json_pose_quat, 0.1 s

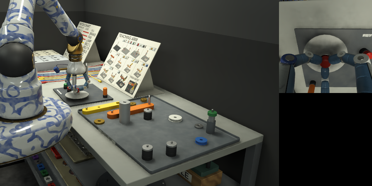R 353 348 45, 0 0 -100, 48 88 0, 17, tips 0 -17 131, 14 7 130, -15 7 131. Base. Camera -49 -956 499, 47 82 -32, 87 -49 3
{"arm": {"position": [0.353, 0.348, 0.045], "rotation": [0.001, 0.248, 0.969, 0.000], "gripper": 0.017, "thumb": [0.000, -0.017, 0.131], "index": [0.014, 0.007, 0.130], "middle": [-0.015, 0.007, 0.131]}, "base": [0.000, 0.000, 0.000]}

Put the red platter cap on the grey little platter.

{"arm": {"position": [0.353, 0.348, 0.041], "rotation": [0.001, 0.248, 0.969, -0.001], "gripper": 0.002, "thumb": [0.000, -0.006, 0.124], "index": [0.001, -0.002, 0.121], "middle": [-0.002, -0.001, 0.121]}}
